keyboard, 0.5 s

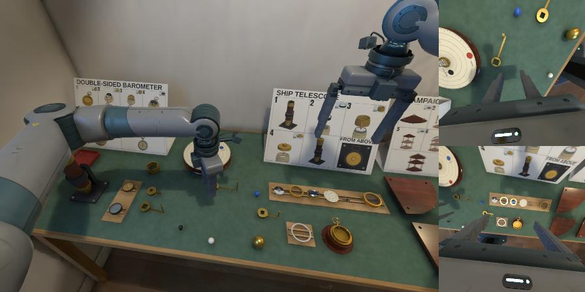R 325 327 402, 0 100 0, 99 0 -17, 128. L -34 547 403, 0 100 0, 36 -1 -93, 46. Base. Head 10 42. Camera 631, 0 67 74, 100 0 0

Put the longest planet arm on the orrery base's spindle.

L> d9 r4 w37 e11
